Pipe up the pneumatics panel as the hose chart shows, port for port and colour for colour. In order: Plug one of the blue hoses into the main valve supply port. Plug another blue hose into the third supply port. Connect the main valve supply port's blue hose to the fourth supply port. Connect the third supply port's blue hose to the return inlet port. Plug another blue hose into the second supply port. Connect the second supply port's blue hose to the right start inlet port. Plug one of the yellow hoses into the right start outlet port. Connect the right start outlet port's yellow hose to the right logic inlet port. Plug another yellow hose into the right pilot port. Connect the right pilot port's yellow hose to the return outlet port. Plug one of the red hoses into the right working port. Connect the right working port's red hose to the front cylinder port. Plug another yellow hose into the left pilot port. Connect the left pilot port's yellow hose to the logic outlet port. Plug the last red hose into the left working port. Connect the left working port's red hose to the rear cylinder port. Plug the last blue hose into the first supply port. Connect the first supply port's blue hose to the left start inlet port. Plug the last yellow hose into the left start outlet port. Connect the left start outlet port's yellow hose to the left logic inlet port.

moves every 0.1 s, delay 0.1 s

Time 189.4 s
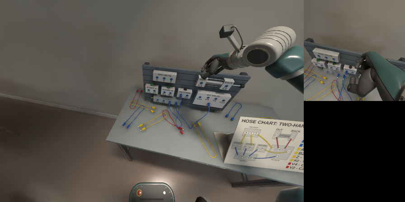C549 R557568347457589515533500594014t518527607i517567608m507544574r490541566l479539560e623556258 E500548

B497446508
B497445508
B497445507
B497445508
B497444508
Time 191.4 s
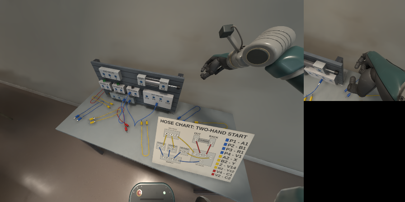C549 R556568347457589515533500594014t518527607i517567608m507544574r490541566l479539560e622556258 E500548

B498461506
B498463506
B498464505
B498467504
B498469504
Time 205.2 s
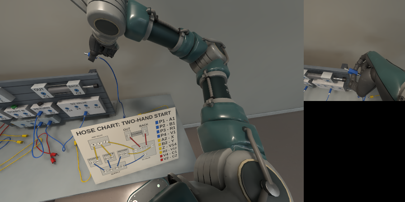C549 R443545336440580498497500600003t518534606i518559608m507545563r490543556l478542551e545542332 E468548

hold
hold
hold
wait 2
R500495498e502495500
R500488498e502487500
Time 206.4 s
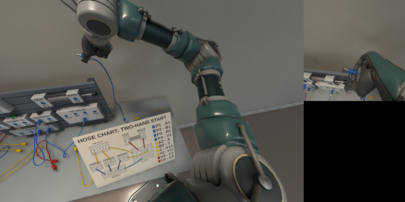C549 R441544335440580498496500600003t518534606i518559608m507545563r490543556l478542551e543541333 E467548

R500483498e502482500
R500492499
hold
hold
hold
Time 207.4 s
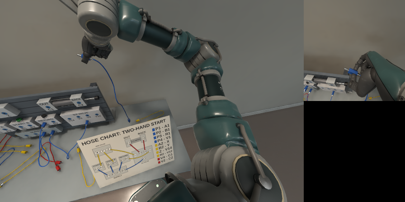C549 R441545335440580498496500600003t518534606i518559608m507545563r490543556l478542551e543541333 E467548

B495523494
B493530493
B492537492
B491544490
B490550489
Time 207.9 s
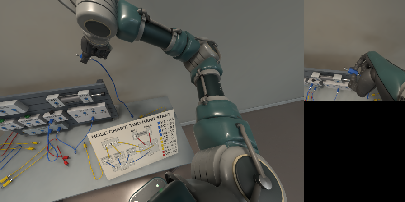C549 R441545335440580498496500600003t518534606i518558607m507545563r490543556l478542551e544541334 E467548

B488555487
B488559486
B487563485
B487566485
B486569484
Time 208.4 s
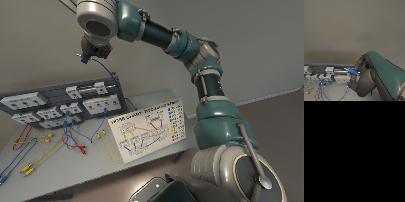C549 R441545335440580498496500600003t518534606i518558607m507545563r490543556l478542551e543541333 E467548

B486571483
B485572483
B485572483
B485572483
B486571484
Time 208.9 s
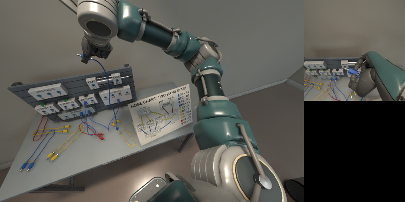C549 R441545335440580498496500600003t518534606i518558607m507545563r490543556l478542551e545542336 E467548

B486569484
B487566485
B487562485
B488558486
B489553487
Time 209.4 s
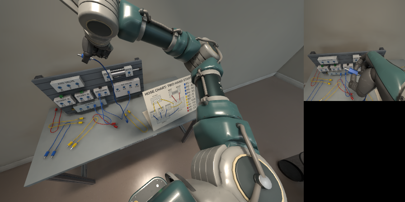C549 R442545336440580498496500600003t518534606i518558607m507545563r490543556l478542551e546542336 E467548

B490548489
B491542491
B492536492
B494529493
B495522495
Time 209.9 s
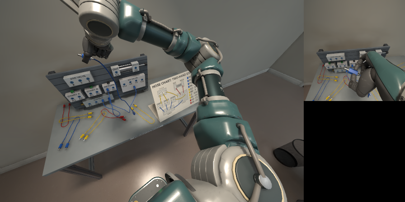C549 R442545336440580498496500600003t518534606i518558607m507545563r490543556l478542551e545542335 E467548

B497514497
B499507498
B500505499
B502511500
B504522500
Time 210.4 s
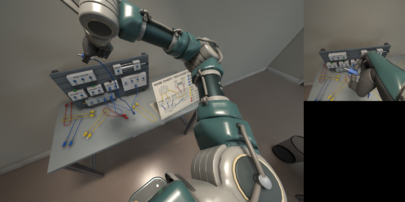C549 R442545336440580497496500600003t518534606i518558607m507545563r490543556l478542551e543542332 E467548

B506534500
B507544501
B508552501
B509558500
B510563500
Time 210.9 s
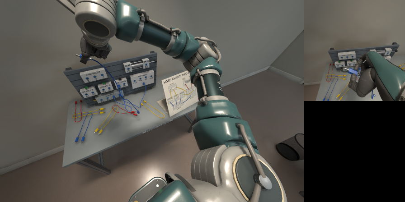C549 R441545335440580498496500600003t518534606i518558607m507545563r490543556l478542551e543541333 E467548

B511566500
B511568500
B511568500
B511567500
B511563500
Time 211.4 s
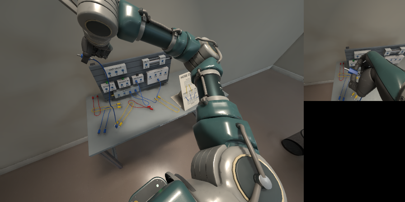C549 R441545335440580498496500600003t518534606i518558607m507545563r490543556l478542551e547541334 E467548

B510558500
B508551501
B507544500
B505534500
B504524500
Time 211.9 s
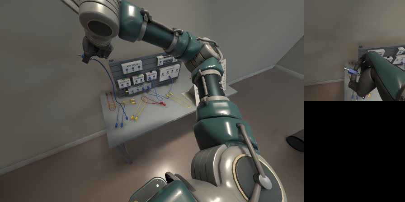C549 R442545336440580498496500600003t518534606i518558607m507545563r490543556l478542551e545542333 E467548

B502513500
hold
hold
hold
hold
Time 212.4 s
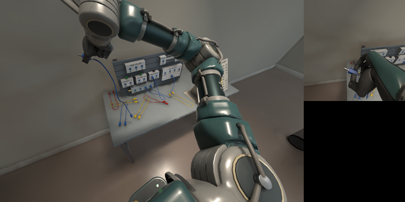C549 R442545335440580498496500600003t518534606i518558607m507545563r490543556l478542551e544542333 E467548

hold
hold
hold
hold
hold
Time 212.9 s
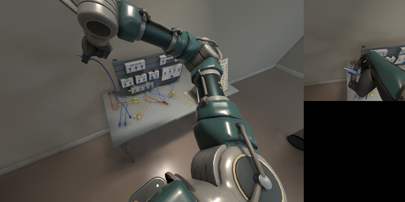C549 R441545335440580498496500600003t518534606i518558607m507545563r490543556l478542551e543541333 E467548

hold
hold
hold
hold
hold
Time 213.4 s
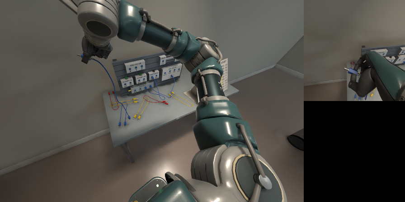C549 R441545335440580498496500600003t518534606i518558607m507545563r490543556l478542551e543541333 E467548

hold
hold
hold
hold
hold
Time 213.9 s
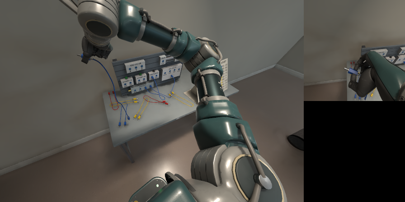C549 R441545335440580498496500600003t518534606i518558607m507545563r490543556l478542551e543542333 E467548

R502506497500501500500
R504514497500503500500
R507521496500504501500t499503498i501496499
R508524496501504501500
R508524496500504501500
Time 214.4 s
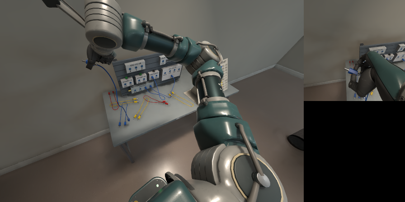C549 R444552335439580500500500600003t518534606i519559608m507545563r490543556l478542551e545544333 E467548

R507520496500504500500
R504511497
R501504498500501500500
hold
hold
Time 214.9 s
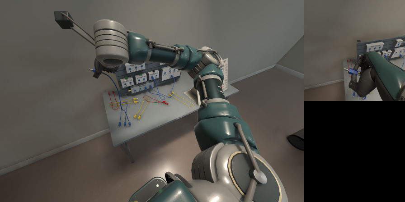C549 R446559334439579503504500600003t517534606i519559608m507545563r490543556l478542551e548549333 E467548

hold
hold
R500498499
hold
hold
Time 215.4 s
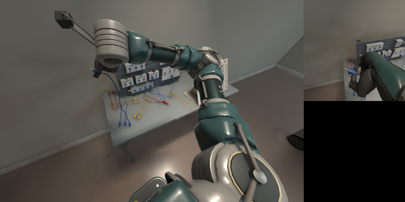C549 R446559334439579503504500600003t517534606i519559608m507545563r490543556l478542551e548548333 E467548

hold
hold
R500501498
R501511498
R503523500500501500500
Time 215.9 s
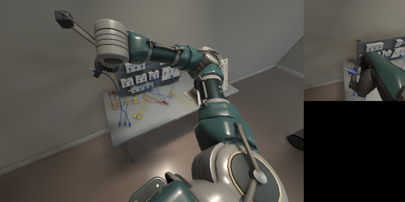C549 R446560334439579503504500600003t517534606i519559608m507545563r490543556l478542551e549549333 E467548

R513532504500504499500e518513497
R524535509500507498500
R537537514500510497500
R544538517500511496500
R547538518500512496500
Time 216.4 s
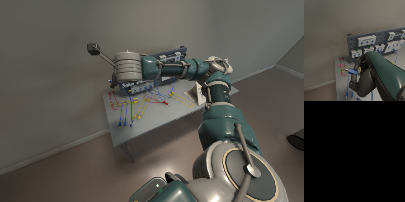C549 R461579341443581511518500598003t517534606i519559608m507545563r490543556l478542551e563558329 E467548

R547538518499513496500
R547538518499513496500e537506480
R546538518499513496500e536504479
R546538519499513496500e532504479
R543539521499514496500
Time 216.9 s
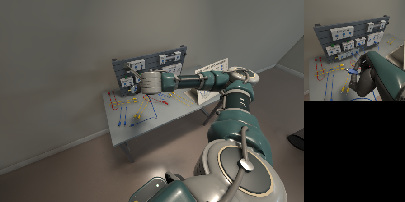C549 R484597351451585520538500593003t517534606i519559608m507545563r490543556l478542551e578561321 E467548

R531542528499516497500t501503498i501495497
R515544535500517497500i501494497
R499545539501517497500
R488544541502517497500t501505497
R484543542501517497500t501506497i501493497
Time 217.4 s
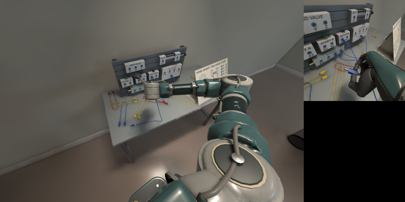C549 R493623371465587534565497576003t518534606i519558608m507545563r490543556l478542551e574569323 E467548

R483543542501517497500t501507497i501492496e449524518
R483542542502517497500t501508496i501491495e446522515
R483541542502517497500t501509495i501490495e442523511
R483539540501516497500e442523506
R483534537500513498500e443520502
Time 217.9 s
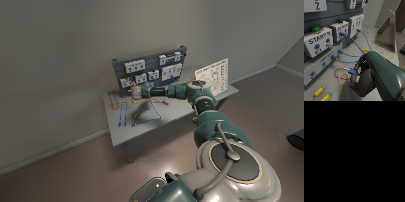C549 R486646395481588543584491554003t518534606i518557607m507545563r490543556l478542551e546582329 E467548

R484526533500510499500e447516499
R485519529501507500500e450512497
R486513524501505500500
R489508518
R493503509
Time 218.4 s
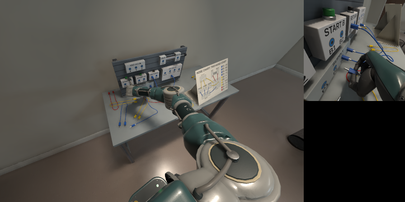C549 R480657410488588545590490543003t518534606i518557607m507545563r490543556l478542551e523588327 E467548

hold
Rt500508496i501493496
Rt500504497i501496498
Rt500503498i501497499
hold
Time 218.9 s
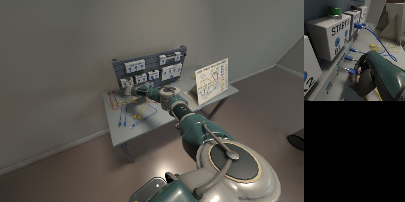C549 R479657411488588546590490543003t518534606i518558607m507545563r490543556l478542551e522588327 E467548

hold
R499498498i500495498
hold
hold
hold
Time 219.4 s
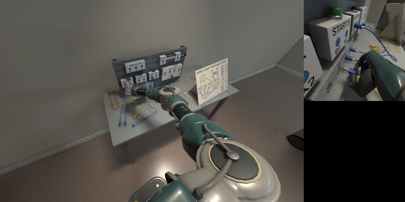C549 R479657410488588546590490543003t518534606i518558608m507545563r490543556l478542551e522588327 E467548

hold
R499501501499497500500
R497502504498494500500
R497502504
R498500503
R498499502
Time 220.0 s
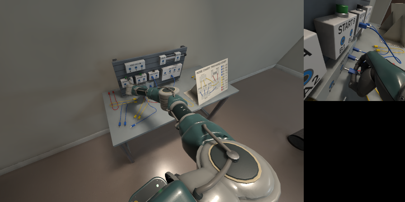C549 R478658412485589543587491548003t518534606i518558608m507545563r490543556l478542551e521588327 E467548

R498498502
R498498501
R499498501
R499499500
R499499500
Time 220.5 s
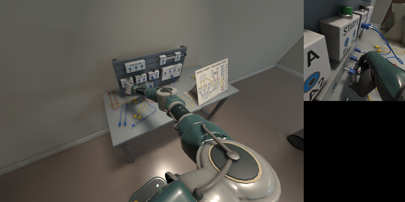C549 R477658414486589543587491548003t518534606i518558608m507545563r490543556l478542551e518588326 E467548

R499499501
R498498501
Rt501504498i501494497
Rt502505497i502493496
R499498500t502507497i502492496
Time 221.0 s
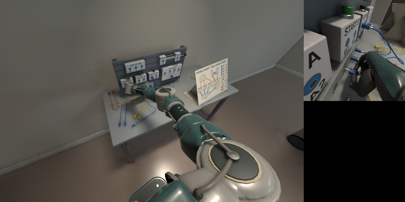C549 R477658415486589543587491548003t517534606i518558607m507545563r490543556l478542551e517588326 E467548

Rt502508496i502491495
Ri501490495
R499498499
R500498496t503510495i502489495
R503498492
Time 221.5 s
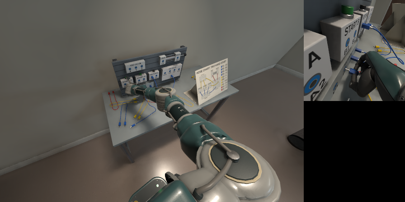C549 R477658414485589543587491548002t517534606i519558607m507545563r490543556l478542551e517588326 E467548

hold
R502499496t501507497i500493497
Rt500504498i498496498
hold
Rt501504498
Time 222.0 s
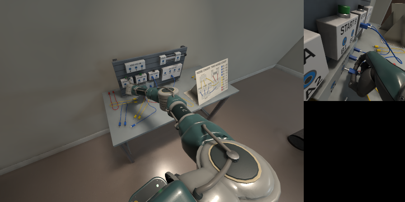C549 R478658413485589543587491548003t518534606i518558608m507545563r490543556l478542551e520588327 E467548

hold
R501499498
R502499498
hold
hold
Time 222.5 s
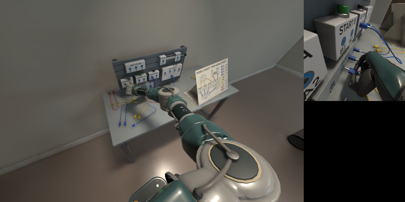C549 R478658413486589543587491548003t519534606i518558608m507545563r490543556l478542551e520588327 E467548

hold
R498500499500499499500
R498501500
R498500500
R499499501
R499499501
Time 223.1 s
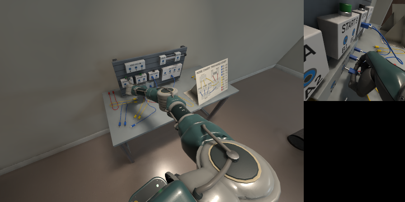C549 R478659413486589543587490549003t519534606i518558608m507545563r490543556l478542551e519589326 E467548

R499499501
R499498500
R499498500
hold
hold
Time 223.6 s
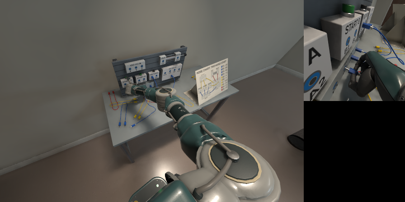C549 R477659414486589543587490549003t519534606i518558608m507545563r490543556l478542551e517589326 E467548

hold
R499497500t500507497i501493497
R498495502t500508496i502492496
R497495502t501509495i502491495
R497497503t502511494i502489494
